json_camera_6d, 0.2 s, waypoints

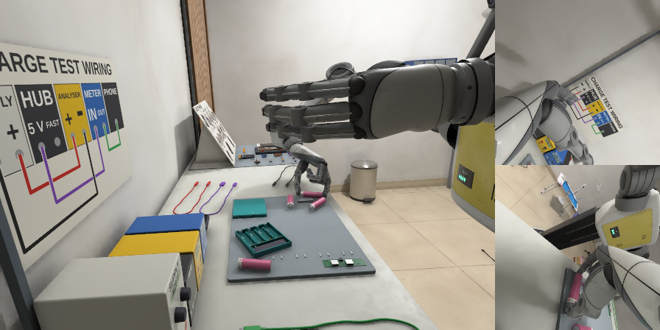R 196 81 883, -10 97 -20, 92 2 -38, 39, tips 12 12 134, 17 88 135, 7 47 77, -11 43 68. L 73 -92 356, -66 -20 73, 74 -38 56, 104, tips 9 10 133, 25 -112 135, 6 -113 135, -11 -113 131. Base. Camera 364, -6 -96 -28
{"right": {"position": [0.196, 0.081, 0.883], "rotation": [0.366, 0.228, 0.902, 0.925, 0.020, -0.380], "gripper": 0.039, "thumb": [0.012, 0.012, 0.134], "index": [0.017, 0.088, 0.135], "middle": [0.007, 0.047, 0.077], "ring": [-0.011, 0.043, 0.068]}, "left": {"position": [0.073, -0.092, 0.356], "rotation": [-0.161, -0.906, -0.393, 0.735, -0.375, 0.565], "gripper": 0.104, "thumb": [0.009, 0.010, 0.133], "index": [0.025, -0.112, 0.135], "middle": [0.006, -0.113, 0.135], "ring": [-0.011, -0.113, 0.131]}, "base": [0.000, 0.000, 0.000]}

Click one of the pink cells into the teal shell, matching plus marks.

{"right": {"position": [0.197, 0.080, 0.883], "rotation": [0.366, 0.228, 0.902, 0.925, 0.020, -0.380], "gripper": 0.025, "thumb": [0.013, 0.027, 0.133], "index": [0.018, 0.074, 0.134], "middle": [0.007, 0.047, 0.074], "ring": [-0.011, 0.043, 0.066]}, "left": {"position": [0.073, -0.092, 0.356], "rotation": [-0.160, -0.906, -0.393, 0.735, -0.375, 0.565], "gripper": 0.104, "thumb": [0.009, 0.010, 0.133], "index": [0.025, -0.112, 0.135], "middle": [0.006, -0.113, 0.135], "ring": [-0.011, -0.113, 0.131]}, "base": [0.000, 0.000, 0.000]}
